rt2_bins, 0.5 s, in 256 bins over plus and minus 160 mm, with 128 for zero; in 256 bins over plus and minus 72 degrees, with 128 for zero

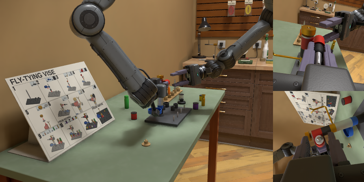R 250 33 170, 1 99 -15, -10 -15 -98, 38. L 188 120 168, 71 -70 0, -70 -71 0, 19. Base. Camera -839 594 424, 92 -32 -24, -33 -94 -3

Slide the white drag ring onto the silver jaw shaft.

0 153 101 124 106 112 121 92 128 128 128 128 128 128 255 128 128 128
